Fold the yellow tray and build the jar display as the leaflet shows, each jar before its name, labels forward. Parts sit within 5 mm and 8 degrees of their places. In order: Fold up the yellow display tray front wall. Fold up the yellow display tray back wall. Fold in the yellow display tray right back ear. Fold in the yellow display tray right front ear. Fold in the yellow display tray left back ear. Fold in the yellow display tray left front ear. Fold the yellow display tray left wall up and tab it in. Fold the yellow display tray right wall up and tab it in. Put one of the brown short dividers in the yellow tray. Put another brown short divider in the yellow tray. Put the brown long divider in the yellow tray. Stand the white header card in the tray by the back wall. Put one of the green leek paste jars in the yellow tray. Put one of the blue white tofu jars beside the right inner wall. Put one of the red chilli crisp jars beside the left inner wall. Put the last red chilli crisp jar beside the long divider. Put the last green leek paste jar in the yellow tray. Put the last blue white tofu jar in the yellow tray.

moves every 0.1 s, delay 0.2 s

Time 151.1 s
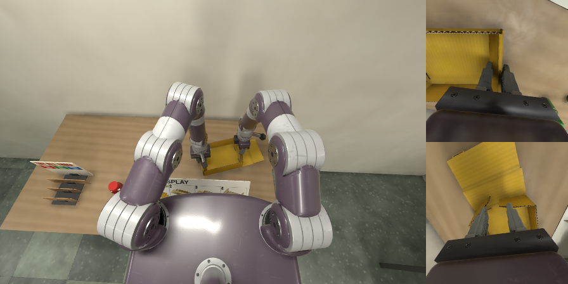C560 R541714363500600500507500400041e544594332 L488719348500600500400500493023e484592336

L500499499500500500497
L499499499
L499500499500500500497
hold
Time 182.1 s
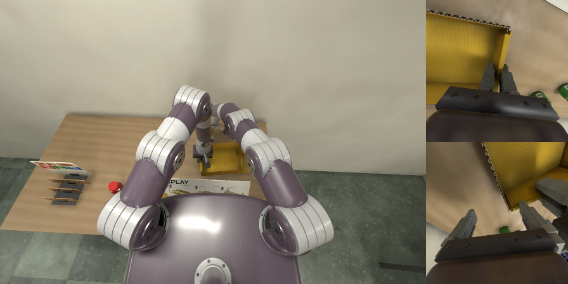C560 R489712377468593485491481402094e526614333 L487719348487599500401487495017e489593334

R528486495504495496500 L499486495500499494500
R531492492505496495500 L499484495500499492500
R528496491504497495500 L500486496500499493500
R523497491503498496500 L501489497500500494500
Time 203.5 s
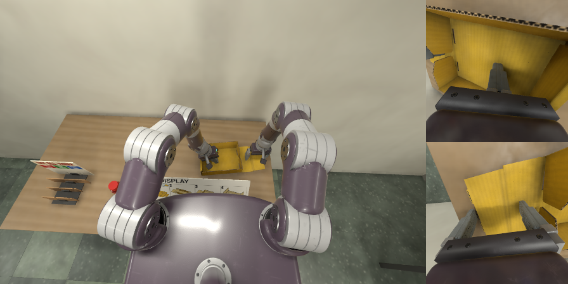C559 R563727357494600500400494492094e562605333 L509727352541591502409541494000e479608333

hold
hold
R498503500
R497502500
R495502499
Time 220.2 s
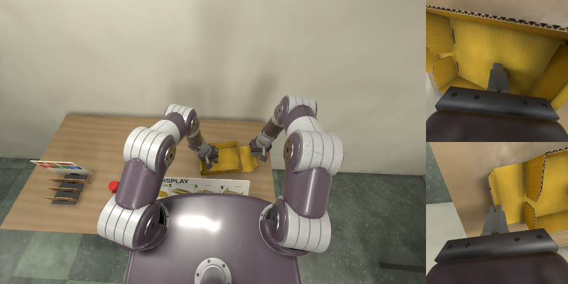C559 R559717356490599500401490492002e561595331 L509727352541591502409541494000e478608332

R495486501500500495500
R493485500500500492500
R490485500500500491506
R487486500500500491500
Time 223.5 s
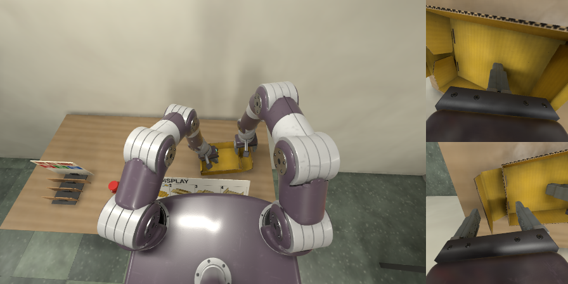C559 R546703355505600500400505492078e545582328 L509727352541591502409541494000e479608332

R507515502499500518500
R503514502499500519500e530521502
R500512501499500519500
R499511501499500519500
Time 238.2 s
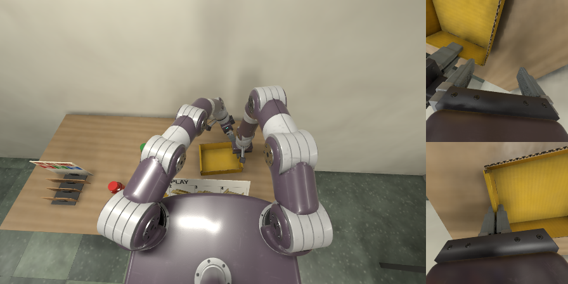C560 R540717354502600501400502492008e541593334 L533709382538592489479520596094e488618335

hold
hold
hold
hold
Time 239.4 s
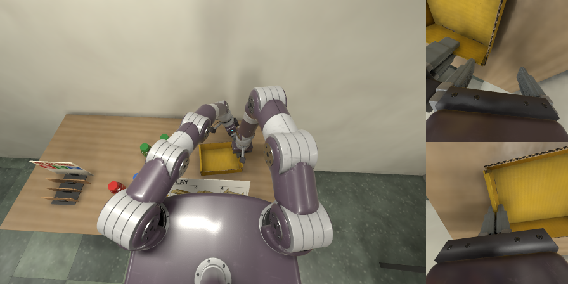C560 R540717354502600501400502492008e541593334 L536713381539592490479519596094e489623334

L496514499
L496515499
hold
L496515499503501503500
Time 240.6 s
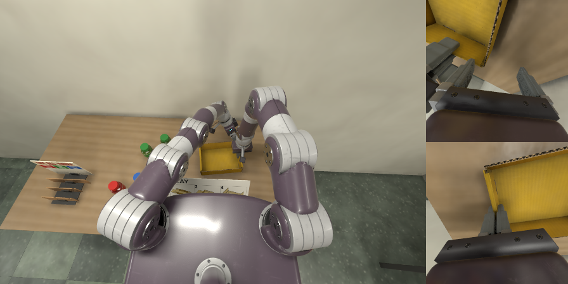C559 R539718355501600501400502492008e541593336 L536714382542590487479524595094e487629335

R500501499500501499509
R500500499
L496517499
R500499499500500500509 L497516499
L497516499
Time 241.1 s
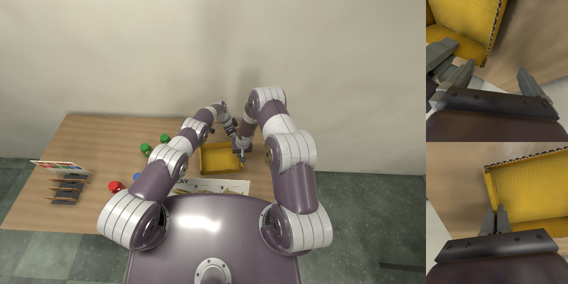C559 R539718355502600501400502492010e541593335 L535714382542590487479524595094e487629334

L497517499
hold
hold
hold
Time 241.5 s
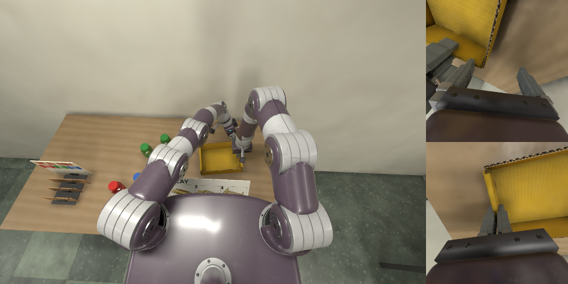C559 R539718355502600501400502492010e541593335 L535715382541590487479523595094e487630334

L497517499
hold
hold
R500500500
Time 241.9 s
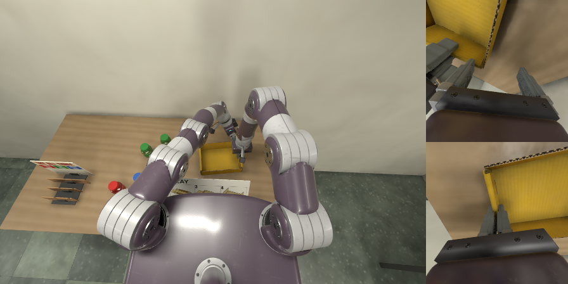C559 R539718355502600501400502492009e541593335 L535715382542590487479524595094e487630334

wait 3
R500500500500500500515 L499512500507501505500
R500499500 L500507500509502506500
R500498500 L500503500
R501495500 L499499499505501503500
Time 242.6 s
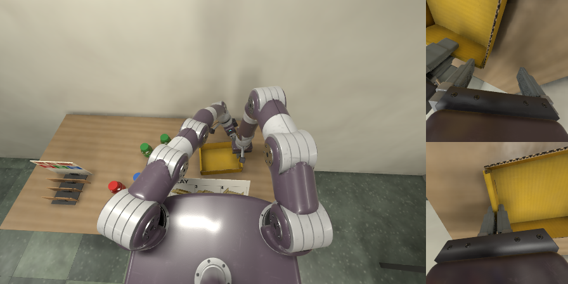C559 R540718355502600501400502492025e541593335 L536714382540591489479521596094e489625335

R501492498499500500500 L499493499
R501489497 L498487498
R500484495 L494483499
R499482494 L489484500
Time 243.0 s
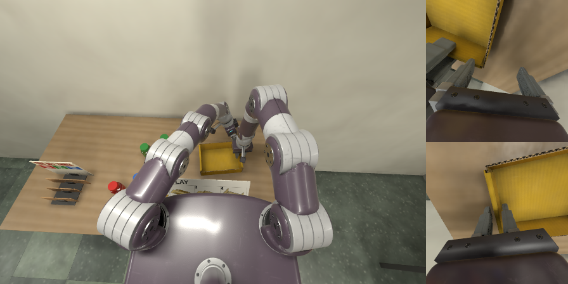C560 R540715353502600500400502492024e541590333 L535712381537592493480516597094e489617334

R498488496 L491490500
R499496498
hold
hold
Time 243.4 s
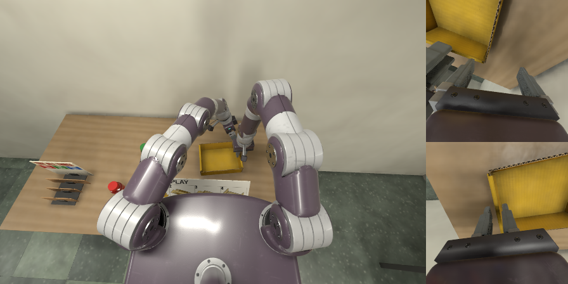C560 R540710352502600501400502492024e541585332 L532707382537593494480515597094e488611335

L499500499
hold
R499499498
R499498498
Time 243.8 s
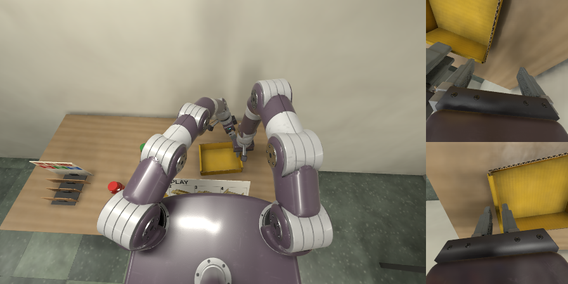C560 R540710352502600500400502492024e541585332 L532707382537593493480515597094e488612335

hold
hold
hold
R501492498500500501500 L495497497500500501460
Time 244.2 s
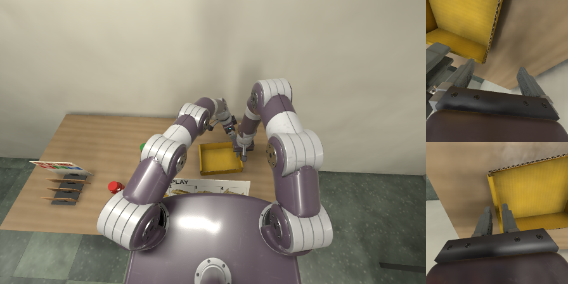C560 R540710352502600500400502492024e541585332 L532707382537593493480515597094e488612335

R504483496 L489496495500501502460
R512481492500500501500 L483495493501501502460
R520483487 L479495492501501503468
R528485483 L478495492500502503500
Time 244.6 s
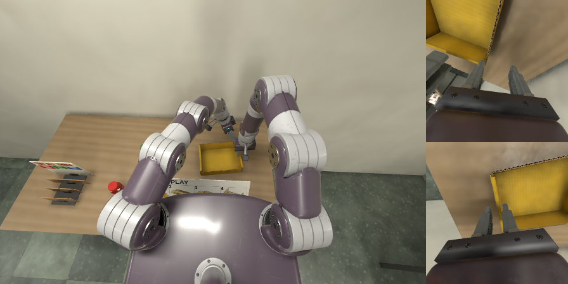C560 R542704350500600501400500492024e544580330 L528706380535593494480514597037e487607335

R532487480 L479495492499502504500
R534489478500501500500 L480496490500502505500
R534490478500502500500 L480497489501502506500
R532491477500503499500 L480497486501503507500
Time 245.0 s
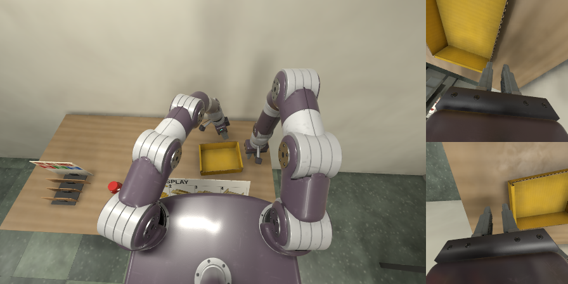C560 R555699342500600501400500492024e554573327 L519705377530595493482512598022e484601335

R529492477500504499500 L480497485501503507500
R528492476499504500500 L480498484501502507500
R527492475499504500500 L480498485501502507500
R526492476500504500500 L480498485501503507500
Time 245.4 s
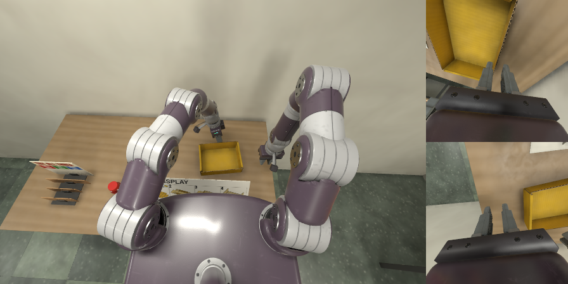C560 R568695333500600501400500497024e566569323 L510704372520598494485509598022e483594333

R526493475500505500500 L480498484501503508500
R527493475500504500500 L480498484501503508500
R527495475499504499500 L481500484501502508500
R527495474499504499500 L481501483501502508500
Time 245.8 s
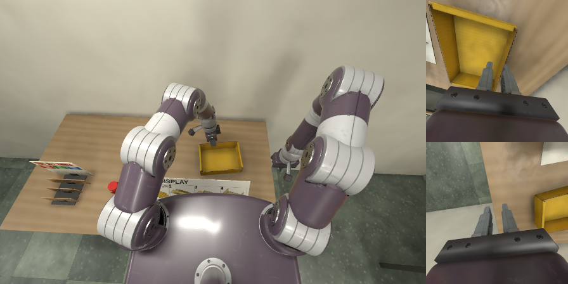C560 R580693322499600501400499504024e577566316 L502703365510599495488506599022e482588331

R526495474500504499500 L482501481501502509500
R527496474500505499500 L483501481501502509500
R528498474499505500500 L484501481501502509500
R528498473499504500500 L485502483501501510500
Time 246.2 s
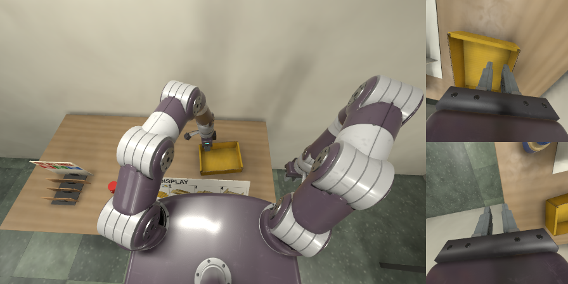C560 R591691311500600501400500510024e587564305 L495704358498600497490503600022e483585329

R527497474500504500500 L487504485502501509500
R524497477500504499500 L489507487501501506500
R521497480500504499500 L491509489500501503500
R517497485 L494509493
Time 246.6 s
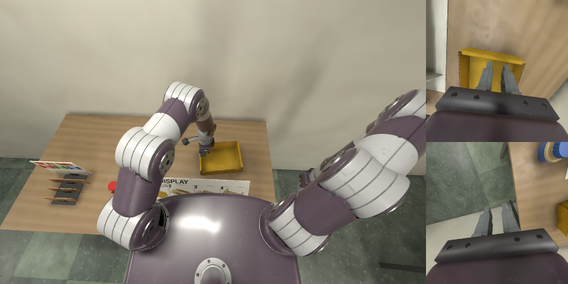C559 R602691300500600501401500516024e597564295 L489706352486599499492500600022e485585327

R513498489499502500500 L497508495500500501500
R508499494 L499505498
Re513498506
Re512498507
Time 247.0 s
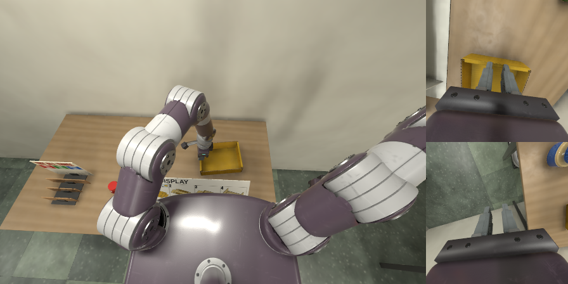C559 R607691295500600500402500519024e601564290 L488710350484599499492500600022e486588327

Re512498508
Re513498508
Re514498508
hold
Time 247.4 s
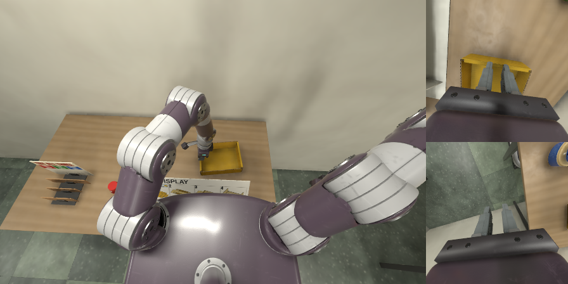C559 R608691295500600500402500519024e600564290 L488710350484599499492500600022e486588327

hold
L498502499
L497504499
L498505500
L498506500
L499505499
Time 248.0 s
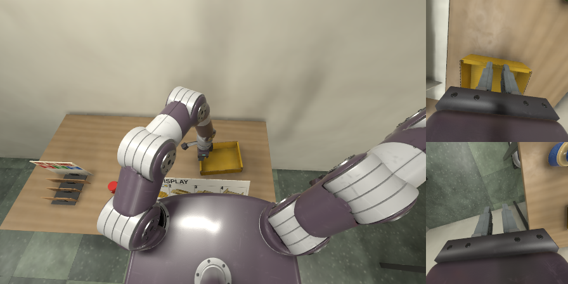C559 R608691295500600500402500519024e600564290 L487711350484599499492500600022e486589328

L499506499
L499508498
L499510498
hold
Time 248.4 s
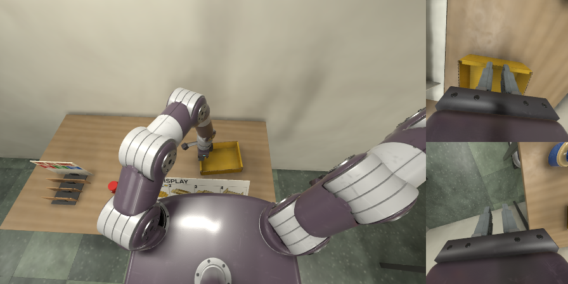C559 R608691295500600500402500519024e600564291 L487712351484599499492500600022e486590329

hold
hold
L499505498
L499500498
L499493498
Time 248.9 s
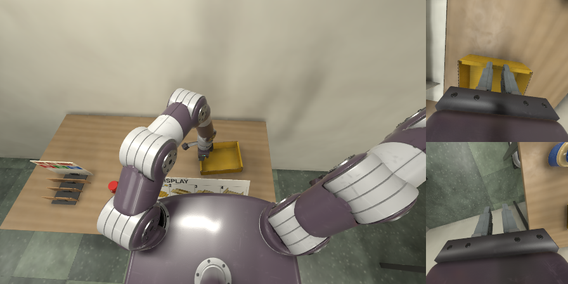C559 R608691295500600500402500519024e600564291 L488712351484599499492499600022e486590329

R499498499 L498484498
L493476498501500498500
L487472498501500497500
L478472498500500496500
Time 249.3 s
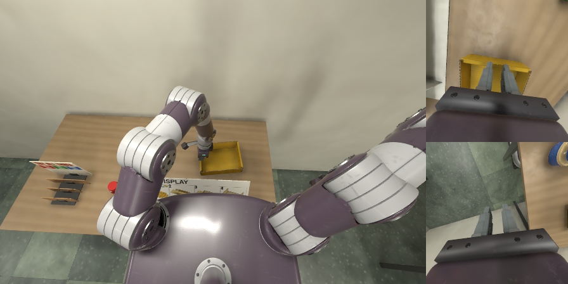C560 R608691295500600500402500519024e600564290 L487707350484599499493500600022e484584326

L469475498500500495500
L459481499500501495500
L453487500500501496500
L447490501500501497500
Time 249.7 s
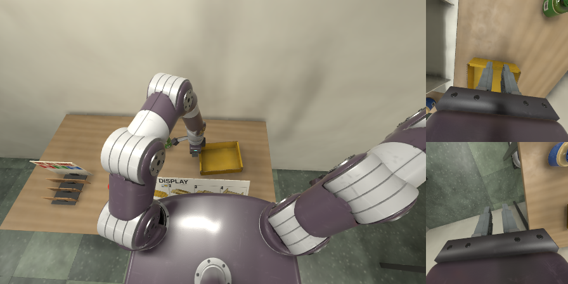C559 R608691295500600500402500519024e600564290 L476696350491600500493499600022e472573326

L442492501500501497500
L443495500500501497500
L446497497500501497500
L449497494500501498500
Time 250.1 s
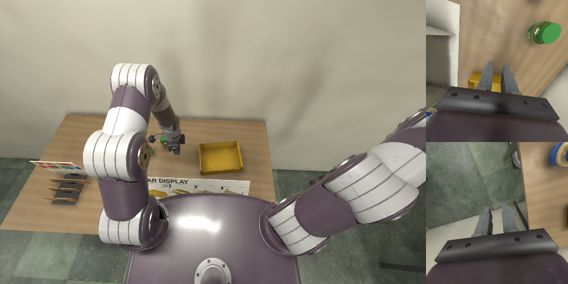C559 R608691295500600500402500519024e601564290 L454692350497600501494499600022e453569327

L450497492
L451498488500501500500
L452499485500502501500
L452500482
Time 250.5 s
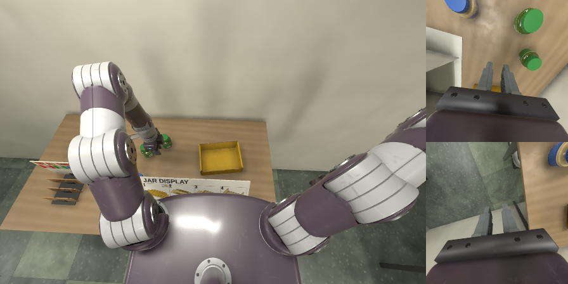C559 R608691295500600500402500519024e601564290 L433691348501600501496499600022e437568324

L451500479499501501500
L451500477499502501500
L452499476
L453499475500501501500
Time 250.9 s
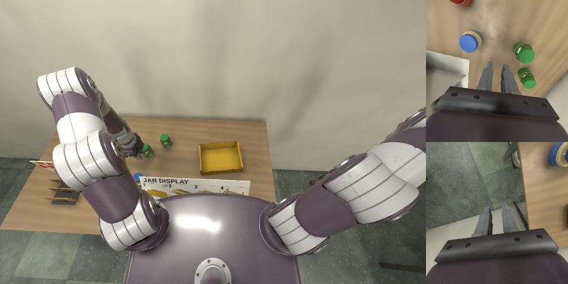C559 R608691295500600500402500519024e601564290 L412691341501600501498499600022e422569317

L455500474500501501500
L455503473500502501500
L456505470
L457505468
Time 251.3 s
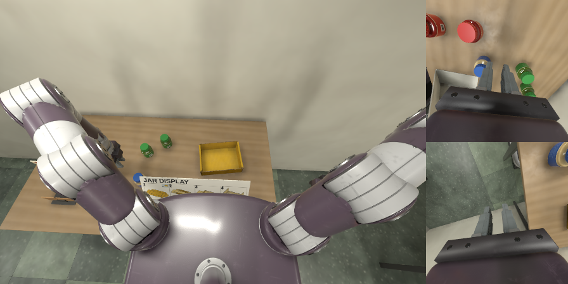C559 R608691295500600500402500519024e601564290 L392691330500600501500499600022e410570309

L459506466499501501500
L460508465
L461509466500501501500
L460510468500502500500
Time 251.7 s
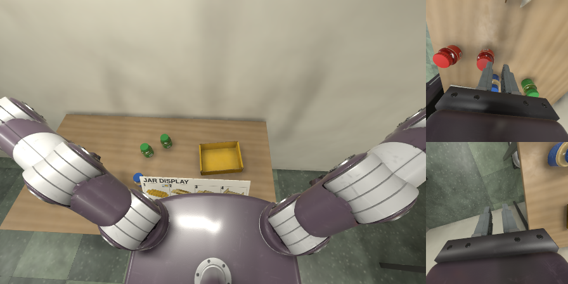C559 R608691295500600500402500519024e601564290 L375694317500600501502499600022e398574298

L461512471
L464516475499501501500
L469517479
L476514484
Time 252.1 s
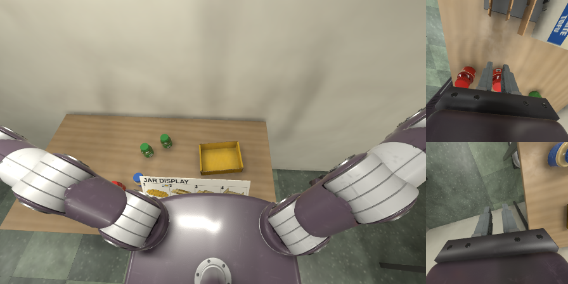C559 R608691295500600500402500519024e601564291 L358699304501600501504499600022e389583289

L484510489500501501500
L492505494
hold
hold
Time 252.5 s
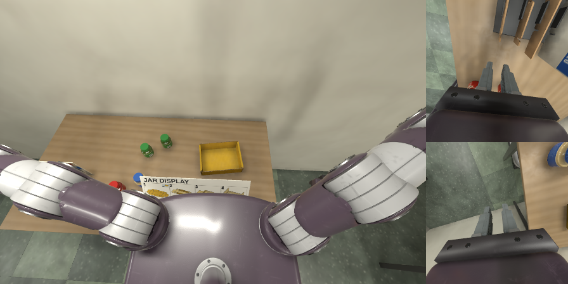C559 R608691295500600500402500519024e601564290 L349704298501600501505499600022e386589286

hold
hold
hold
L501499500
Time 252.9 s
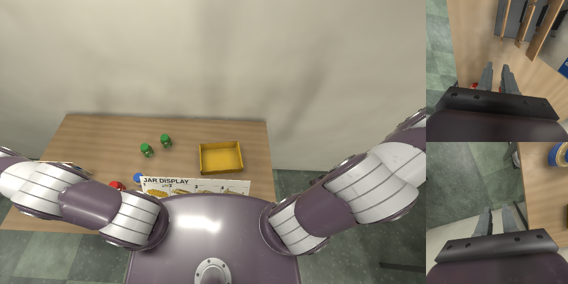C559 R608691295500600500402500519024e601564290 L349705298500600501505499600022e386589286

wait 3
B500504500
B500516500
B501531499
L496503500 B502543499
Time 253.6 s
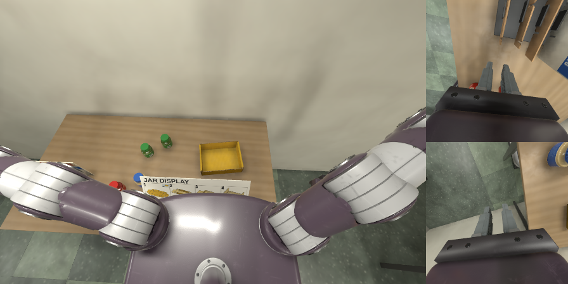C559 R607691295499600500402499519024e599564291 L347704298499600501505499600022e383589286

B502549499
B501546499
B501536499
B500522500
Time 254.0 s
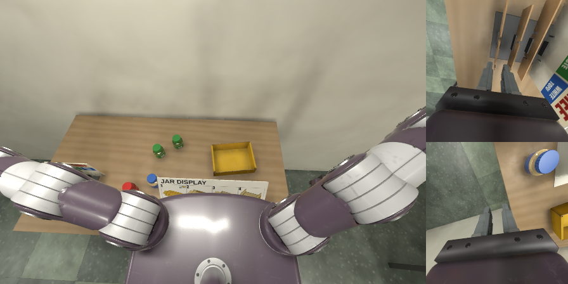C559 R609690295501600500402501519024e603564290 L350706298501600501505499600022e388589286

hold
hold
hold
hold
